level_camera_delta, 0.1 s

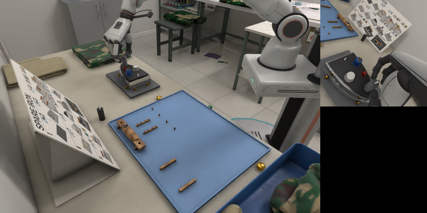R -192 454 963, 0 100 0, -56 0 -83, 14, tips 17 42 155, 33 90 156, 9 64 99, -14 59 87, -31 58 79. Base. Camera 551, -1 61 79, 100 2 0

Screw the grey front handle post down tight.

R500500500500500500491t492507499i508493499m500500500r500500499l501500500 B500500500
